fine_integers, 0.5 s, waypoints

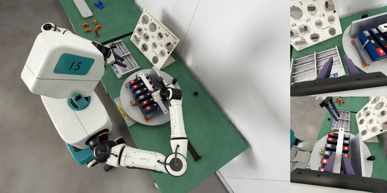R 454 -79 227, 5 57 -82, 99 -10 -1, 25. L 447 249 157, 58 -16 -80, -27 -96 -1, 48. Base. Camera 106 -384 1096, 30 31 -90, 81 -59 6
45380,-7882,22734,-19791,-17795,-6160,2548,44690,24917,15658,28801,-3960,9584,4784,0,0,0

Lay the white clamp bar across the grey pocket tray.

44814,-3036,21073,-19860,-17747,-6351,46,38404,35086,12502,28770,-4493,9220,4784,7,0,-1
